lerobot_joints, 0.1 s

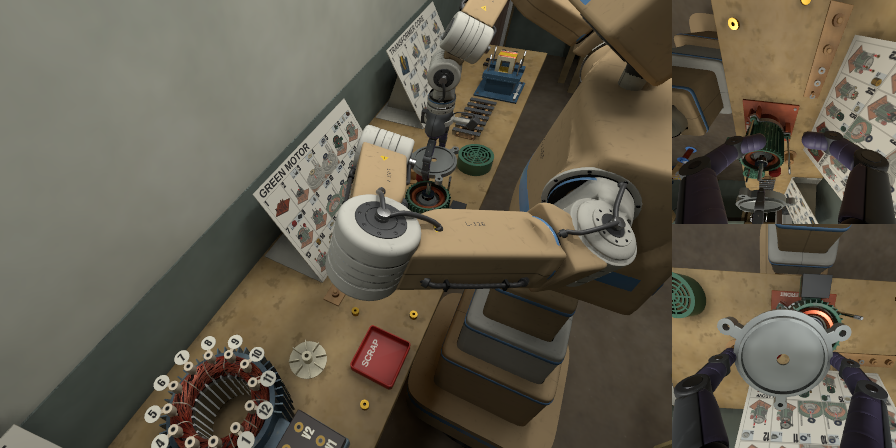R joints 120 0 -105 103 -69 26 103, 323 -53 218, -1 -1 -100, -1 100 -1, 105, tips 0 -62 146, 0 59 147. L joints 114 43 -108 124 -58 12 4, 345 174 202, 6 -34 -94, 98 17 0, 36, tips 0 27 130, 0 -26 130. Torso joints 541. Base. Camera 124 692 862, 38 -54 -76, -87 -48 -9
{"right_j1.pos": 120.5, "right_j2.pos": -0.1, "right_j3.pos": -105.2, "right_j4.pos": 102.8, "right_j5.pos": -68.6, "right_j6.pos": 25.9, "right_j7.pos": 103.1, "right_grip.pos": 83, "right_thumb_x.pos": 0.0, "right_thumb_y.pos": -62.2, "right_thumb_z.pos": 146.3, "right_index_x.pos": 0.0, "right_index_y.pos": 59.4, "right_index_z.pos": 146.7, "left_j1.pos": 114.5, "left_j2.pos": 43.0, "left_j3.pos": -108.1, "left_j4.pos": 124.5, "left_j5.pos": -58.5, "left_j6.pos": 12.2, "left_j7.pos": 4.5, "left_grip.pos": 29, "left_thumb_x.pos": 0.0, "left_thumb_y.pos": 26.6, "left_thumb_z.pos": 129.8, "left_index_x.pos": 0.0, "left_index_y.pos": -26.4, "left_index_z.pos": 130.3, "t1.pos": 541.0, "forward.pos": 0.0, "left.pos": 0.0, "turn_left.pos": 0.0}

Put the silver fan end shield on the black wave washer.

{"right_j1.pos": 120.1, "right_j2.pos": -6.4, "right_j3.pos": -103.9, "right_j4.pos": 97.9, "right_j5.pos": -68.6, "right_j6.pos": 26.7, "right_j7.pos": 105.1, "right_grip.pos": 71, "right_thumb_x.pos": 0.0, "right_thumb_y.pos": -39.2, "right_thumb_z.pos": 147.4, "right_index_x.pos": 0.0, "right_index_y.pos": 24.6, "right_index_z.pos": 145.6, "left_j1.pos": 114.6, "left_j2.pos": 43.0, "left_j3.pos": -108.1, "left_j4.pos": 124.5, "left_j5.pos": -58.5, "left_j6.pos": 12.4, "left_j7.pos": 4.5, "left_grip.pos": 29, "left_thumb_x.pos": 0.0, "left_thumb_y.pos": 26.6, "left_thumb_z.pos": 129.9, "left_index_x.pos": 0.0, "left_index_y.pos": -26.5, "left_index_z.pos": 130.2, "t1.pos": 539.9, "forward.pos": 0.0, "left.pos": 0.1, "turn_left.pos": 0.0}
